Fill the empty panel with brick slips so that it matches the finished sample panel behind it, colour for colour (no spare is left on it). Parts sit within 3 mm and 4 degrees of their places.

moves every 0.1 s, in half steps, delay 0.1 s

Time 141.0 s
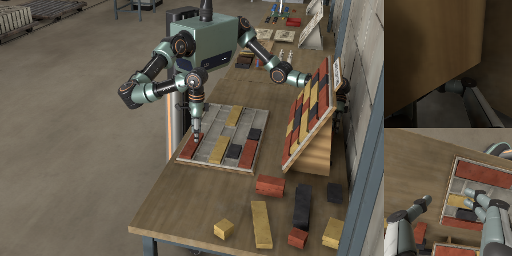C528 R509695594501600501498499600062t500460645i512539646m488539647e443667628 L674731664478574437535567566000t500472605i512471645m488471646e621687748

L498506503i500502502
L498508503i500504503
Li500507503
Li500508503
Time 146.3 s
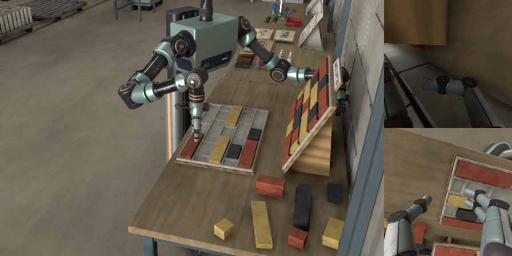C528 R509695594501600501498499600062t500460645i512539646m488539647e444667628 L684726684486575435521566572058t500472605i512396628m488397628e624691765

L505506503508506491500
L505506503510506487500
L504506500511506486500
L503508499513508487500
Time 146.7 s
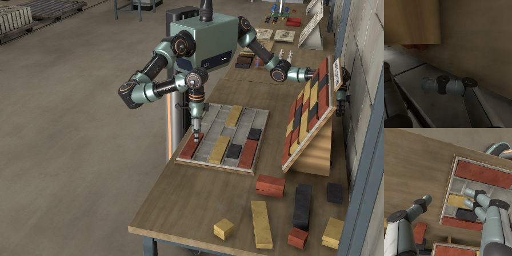C528 R509695594501600501498499600062t500460645i512539646m488539647e443667628 L685727684490579440529560574058t500472605i512396628m488397628e624691763

L504506498513508487500
L503506495511508486500
L503506495512508484500
L501508494514508485500
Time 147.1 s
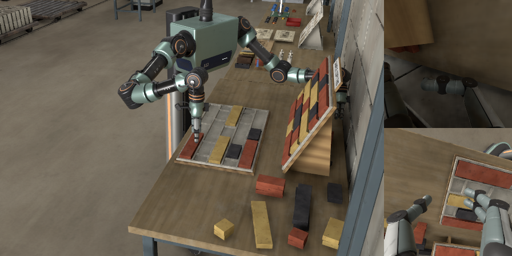C528 R509695594501600501498499600062t500460645i512539646m488539647e443667628 L686729683495585448539550577058t500472605i512396628m488397628e623690760

L500506493513506487500
L501506491510506487500
L501506491510506487500
L501506491510508487500
